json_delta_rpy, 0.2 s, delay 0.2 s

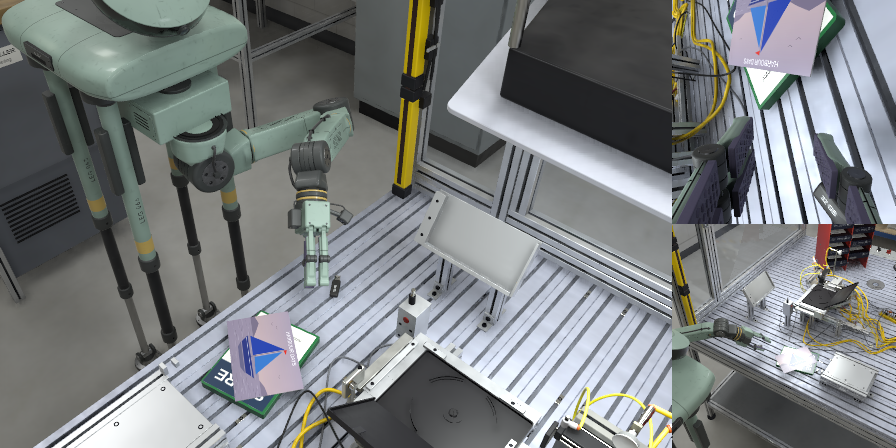R 649 -67 62, 55 -56 -62, -63 21 -75, 45. Camera 1242 -644 938, -51 55 -66, 73 68 1

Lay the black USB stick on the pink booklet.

{"arm": {"position": {"x": 2.4, "y": 6.4, "z": 2.3}, "rotation": {"roll": 1.5, "pitch": 5.2, "yaw": 5.9}}}
